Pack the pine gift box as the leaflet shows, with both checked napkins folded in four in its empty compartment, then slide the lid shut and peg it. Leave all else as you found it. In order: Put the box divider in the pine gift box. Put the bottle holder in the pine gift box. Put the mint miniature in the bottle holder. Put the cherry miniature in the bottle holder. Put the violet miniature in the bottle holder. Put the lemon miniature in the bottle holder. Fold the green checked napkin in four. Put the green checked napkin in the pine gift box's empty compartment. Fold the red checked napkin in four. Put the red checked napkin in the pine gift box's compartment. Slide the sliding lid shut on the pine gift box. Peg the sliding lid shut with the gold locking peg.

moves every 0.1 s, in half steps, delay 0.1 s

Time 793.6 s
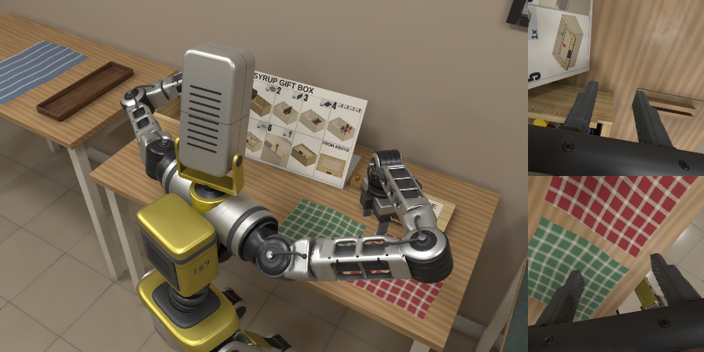C542 R568742472500600500522500402076e573682400 L470743580502600500446501416040e400711568

R499508537501528499500 L572502431
R499510537500528500494 L572502434499500501500e570490518
R501512541500528500500 L572508436e573484516
R501512541500526500495 L575512437e578480512
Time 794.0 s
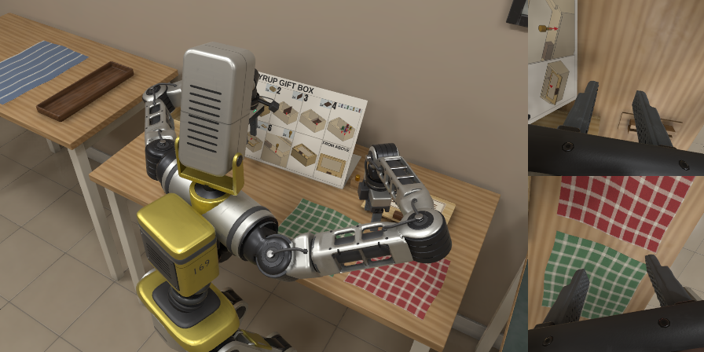C542 R568744481500600500501500400065e574678408 L486744566500600500446500416040e416711573

R501512541501526501500 L575514437
R501512541503528500494 L575514439
R499516542501528499500 L575520439
R499516542500526500495 L576522441e585502491
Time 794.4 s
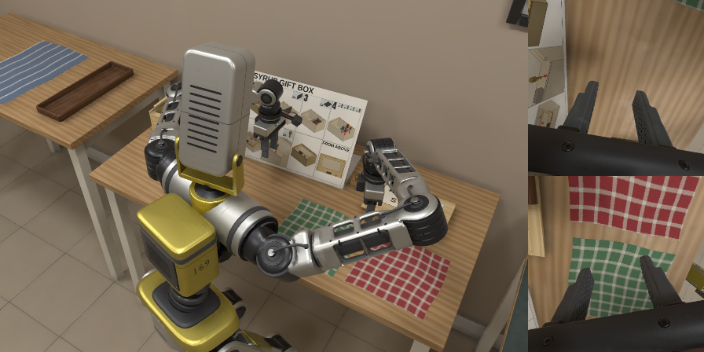C542 R568747490500600500480500402054e574677418 L502747552499600500446500416040e434709574

R498518541500526500500 L576524441
R498522541500528500495 L573524444
R498534544500528500500 L565534449
R496548545501526499496e495512552 L555544459
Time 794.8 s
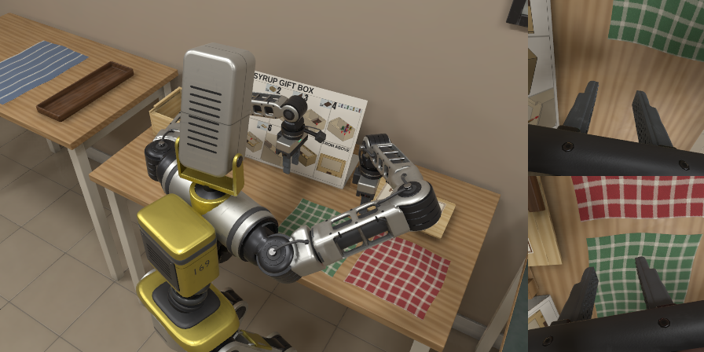C542 R568752499500600499460499408044e573678428 L519752539499600500446500416040e453710571

R495552541501522499500 L542548468
R492546532500518500500 L530542477
R495528518501510501500 L517524486
hold
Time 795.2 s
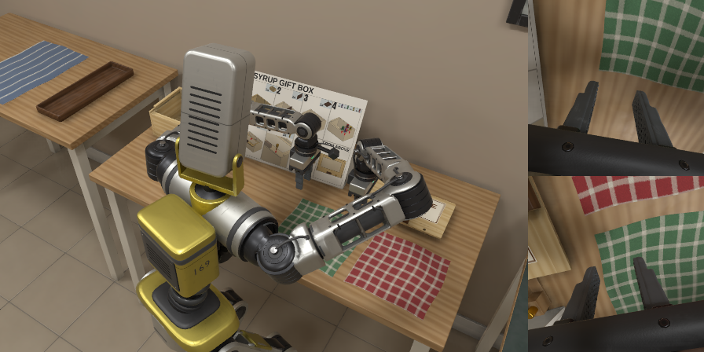C542 R566762507500600499446499416040e573681439 L527762533499600500446500416040e463715567

R500500500501500499500 L500500500
hold
hold
R503536497 L501536499
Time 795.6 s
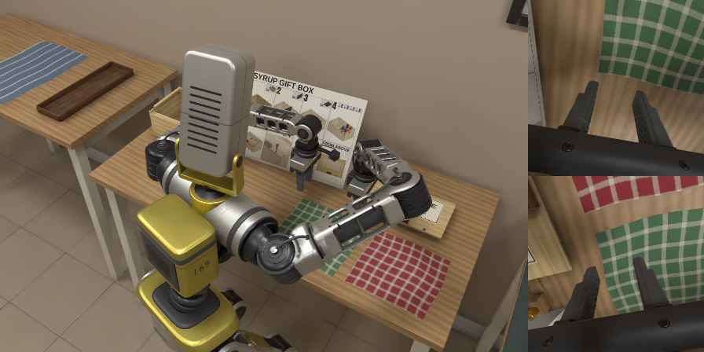C542 R566762507500600500446500416040e573682440 L527762533500600500446500416040e464716566

R506572494 L503572497
R507586496 L501588499e496536496
R507576499e511550512 L500580500
R504554499 L497554500
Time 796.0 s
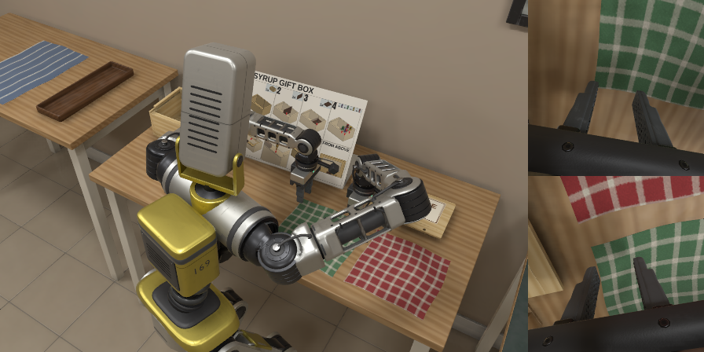C542 R568776507500600500446500416040e574688442 L528777533500600500446500416040e464721565

R501530499 L499530499
R500516500 L500516500
R500516500 L500516500
R503510500
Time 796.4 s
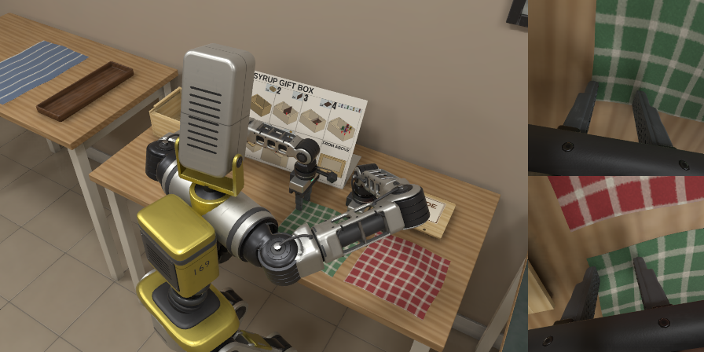C542 R568783506500600500446500416040e575694443 L527784533500600500446500416040e463726565

R500504500
hold
L500502500
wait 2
R500502500 L500504500
R500504500 L501506499
hold
R500506500
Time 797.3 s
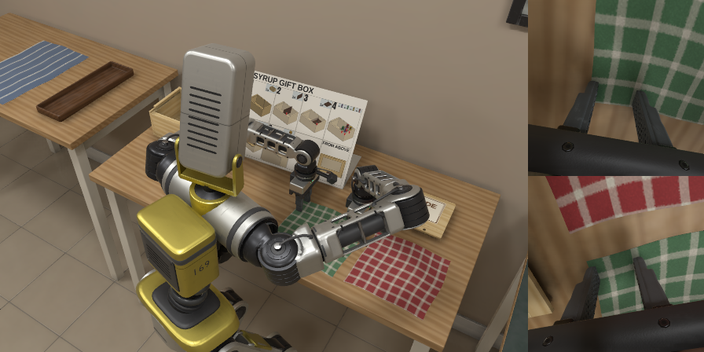C542 R568784506500600500446501416040e575695443 L528784532500600500446500416040e463726565

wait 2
R499504499500500500494 L499506496500500500494
R497504497500500500490 L499506496500500500490
R497504494 L497506494
R499504493499500501495 L496506496500500500494
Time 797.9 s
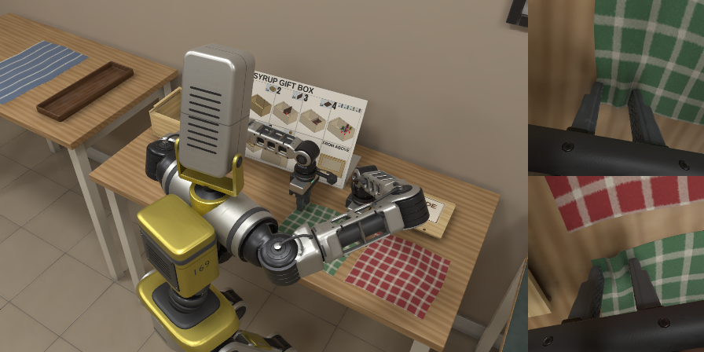C542 R568784506501600500446501416030e575695443 L528784532500600500446500416030e463726565

R499504493 L496506496
R497504494500500500495 L496506496500500500495
R496504493 L497506494
R497504494500500500494 L497506494499500501495
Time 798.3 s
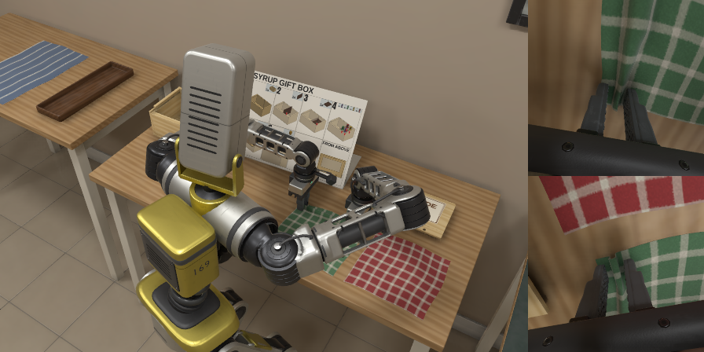C542 R567784505500600500446500416020e576694443 L527784531500600500446501416019e463726565

R497504494 L496506496
R497504494499500501496 L496504496500500500496
R497504494 L494504494
R497504494500502500497 L494504494500500500497
